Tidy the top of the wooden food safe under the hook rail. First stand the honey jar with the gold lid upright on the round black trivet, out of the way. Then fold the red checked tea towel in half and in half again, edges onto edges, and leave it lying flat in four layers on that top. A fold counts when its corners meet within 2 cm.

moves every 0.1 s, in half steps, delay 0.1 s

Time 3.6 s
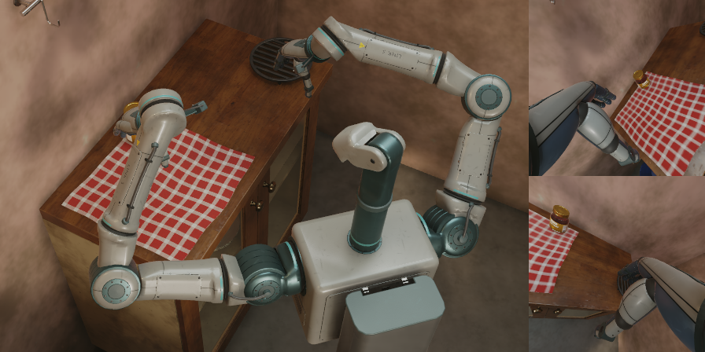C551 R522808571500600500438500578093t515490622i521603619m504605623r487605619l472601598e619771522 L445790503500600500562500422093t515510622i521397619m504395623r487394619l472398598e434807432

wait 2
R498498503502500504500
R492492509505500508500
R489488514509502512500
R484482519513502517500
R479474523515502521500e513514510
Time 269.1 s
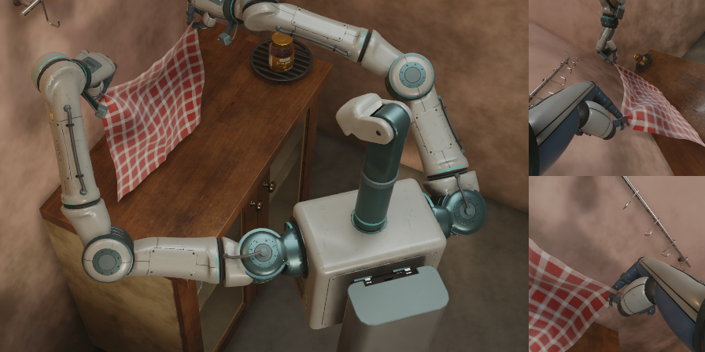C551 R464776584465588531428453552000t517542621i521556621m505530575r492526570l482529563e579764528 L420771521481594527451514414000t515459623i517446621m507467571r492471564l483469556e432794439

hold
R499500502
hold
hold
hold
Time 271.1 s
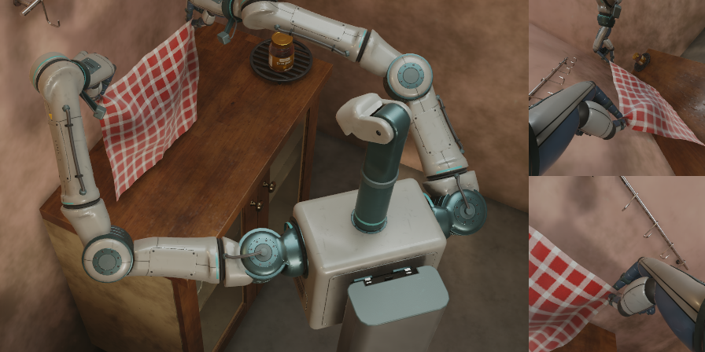C551 R464775584465588532428453551000t517542621i521556621m505530575r492526570l482529563e578764528 L420771521480594527450513414000t515459623i517446621m507467571r492471564l483469556e432794439

hold
hold
hold
hold
R505502496499500497500 L505506496
R510506492 L510514492498500499500
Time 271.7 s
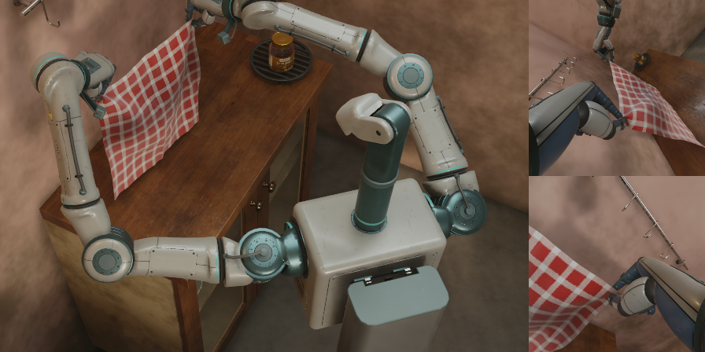C551 R464775584465588532428453551000t517542621i521556621m505530575r492526570l482529563e578764528 L420771521480594527450513414000t515459623i517446621m507467571r492471564l483469556e432794439

R512508491498500496500 L511518490498500496500
R515510490499500495500e515500507 L513518489
R515512490499500495500 L514522488497500498500
R515514490497502493500 L516524489495502497500
R516516489496502495500 L516524489
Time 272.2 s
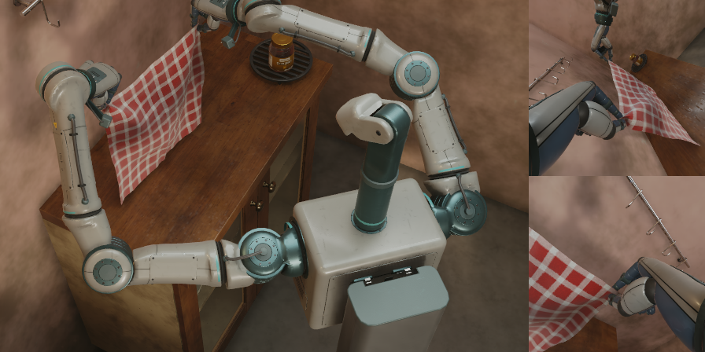C551 R467778582469590531426456551000t517542621i521556621m505530575r492526570l482529563e582763529 L423776519481595525450513414000t515459623i517446621m507467571r492471564l483469556e432797434

R517518487497500493500 L517524487498500496500
R519520488497500493500 L518526485496500495500
R519522488495500492500 L520530486496502495500
R518528485495500492500 L522532487496502495500
R521530485495500492500 L521532485496500495500
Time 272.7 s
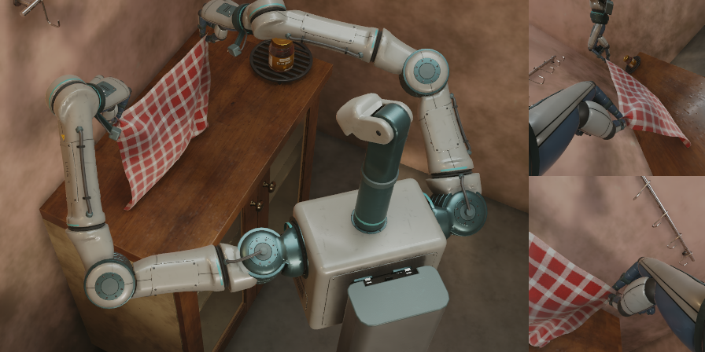C551 R472783579474592528424462553000t517542621i521556621m505530575r492526570l482529563e586761529 L428783515485596522450512414000t515459623i517446621m507467571r492471564l483469556e433800428

R523532486496500491500 L521532485496500495500e510506468
R523534486495500490500e517502506 L521534485494500494500
R521536485493500491500 L521534485493502496500e511506469
R519538484493500491500 L521534485496502495500
R521534485496500491500e513502501 L522532483496500495500
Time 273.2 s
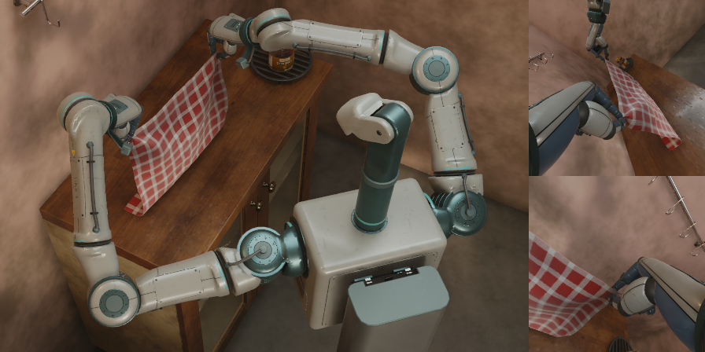C551 R478793574482595524422471555000t517542621i521556621m505530575r492526570l482529563e592760530 L434792511489598517450510414000t515459623i517446621m507467571r492471564l483469556e436803419

R522536483496500491500 L523532481496500495500e511510474
R522532483495500492500 L521528485496502495500
R525532482495500492500 L523528486496502495500
R525532482496500491500 L523530486496500495500
R524530484496500491500 L521530485497500493500
